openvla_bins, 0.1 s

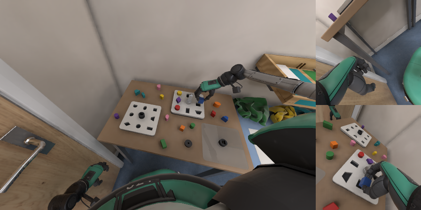R 269 -38 645, -2 63 78, -97 -19 12, 23, tips 16 27 124, 23 65 125, 7 65 125, -10 43 56, -22 42 51. L -303 392 586, -3 63 78, -21 76 -62, 40, tips 15 -19 125, 21 -74 125, 4 -74 125, -12 -75 122, -27 -77 109. Base. Camera 1352, 2 -63 -78

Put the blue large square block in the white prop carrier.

128 129 129 128 128 128 20 128 128 128 128 128 128 128 128 128 128 128 128 128 128 128 128 128 128 128 128 128 107 128 128 128 128 128 128 128 128 128 128 128 128 128 128 128 128 128 128
